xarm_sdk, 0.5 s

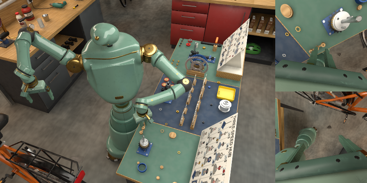R 306 -419 1269, 0 0 -100, 0 -100 0, 110. L 381 139 976, 0 0 -100, 28 -96 0, 22. Base. Camera 1167 89 2143, -68 3 -73, 13 99 -8
right.set_servo_cartesian([305.6, -419.4, 1269.2, -179.9, -0.2, 0.2])
right.set_gripper_position(850)
left.set_servo_cartesian([380.6, 139.4, 976.0, -179.9, -0.2, 16.1])
left.set_gripper_position(167)
base.move(0.0, 0.0, 0.0)

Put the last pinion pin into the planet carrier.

right.set_servo_cartesian([305.9, -419.5, 1269.1, -180.0, -0.2, 0.2])
left.set_servo_cartesian([307.8, 157.6, 915.5, -179.9, 0.1, 29.3])
